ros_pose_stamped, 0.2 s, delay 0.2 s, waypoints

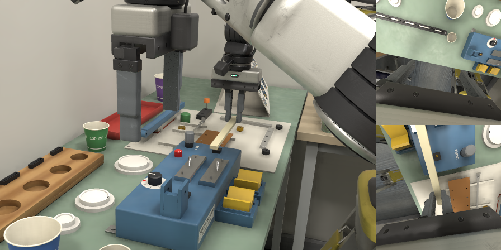R 319 -166 944, 0 0 -100, 100 0 0, 15. L 302 393 1112, 0 0 -100, 0 -100 0, 110. Base. Camera 122 837 1261, 28 -90 -32, -95 -31 4
right_pose: {position: {x: 0.3195, y: -0.1662, z: 0.9437}, orientation: {x: 0.707, y: 0.707, z: -0.002, w: 0.001}}
right_gripper: {position: 0.0148}
left_pose: {position: {x: 0.3024, y: 0.3934, z: 1.1122}, orientation: {x: -1.000, y: -0.001, z: 0.000, w: 0.000}}
left_gripper: {position: 0.1100}
base: {forward: 0.0000, left: 0.0000, turn_left: 0.000}

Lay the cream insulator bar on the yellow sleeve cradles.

right_pose: {position: {x: 0.3297, y: -0.0814, z: 0.9452}, orientation: {x: 0.709, y: 0.705, z: -0.004, w: 0.001}}
right_gripper: {position: 0.0004}
left_pose: {position: {x: 0.3022, y: 0.3932, z: 1.1127}, orientation: {x: -1.000, y: -0.001, z: 0.000, w: 0.000}}
base: {forward: -0.0002, left: 0.0001, turn_left: 0.000}
